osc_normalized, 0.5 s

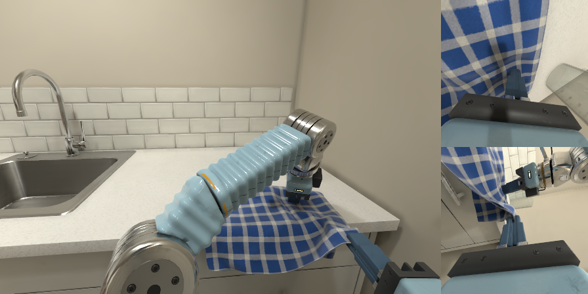R 243 340 944, 10 99 6, 0 -6 100, 3. L 211 513 929, 20 43 -88, 36 81 47, 0. Camera -20 94 1201, 9 95 -29, 100 -9 0

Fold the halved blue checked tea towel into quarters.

[-0.001, 0.000, -0.003, 0.000, 0.000, 0.000, 1.00, -0.028, -0.005, 0.102, 0.000, 0.000, 0.000, 1.00]
